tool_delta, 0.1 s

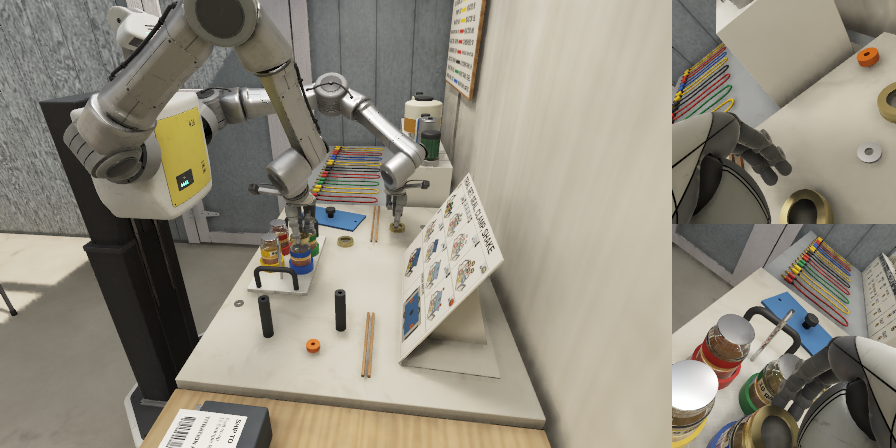R -107 464 846, 0 100 -5, 17 4 98, 44, tips 13 18 134, 26 79 136, 7 78 136, -11 46 60. L 194 540 1084, 0 100 0, -14 0 -99, 69, tips 12 -8 134, 26 -93 135, 7 -94 135, -11 -43 71. Base. Camera 583, -1 46 89, 100 2 0

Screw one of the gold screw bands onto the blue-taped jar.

R500499502495500500485t503539488i498479495m500482493r500499500 L500501500500500500501t500501501i500500501m500500500r500500499 B500500500
